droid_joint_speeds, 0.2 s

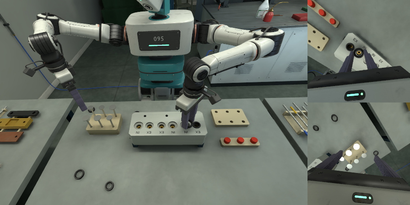R joints 136 64 -126 104 -70 92 -100, 419 -356 227, 0 0 -100, -71 -71 0, 128. L joints 102 33 -98 97 -80 88 -66, 471 137 154, 1 1 -100, 78 -63 0, 40. Torso joints 341. Base. Camera 861 58 664, -70 -11 -71, -9 99 -7

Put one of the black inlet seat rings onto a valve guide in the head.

[0.00, 0.00, 0.00, 0.00, 0.00, 0.00, 0.00, 0.00, -0.05, -0.05, -0.02, 0.13, -0.05, -0.07, 0.18, 0.76, 0.000, 0.000, 0.000, 0.00]
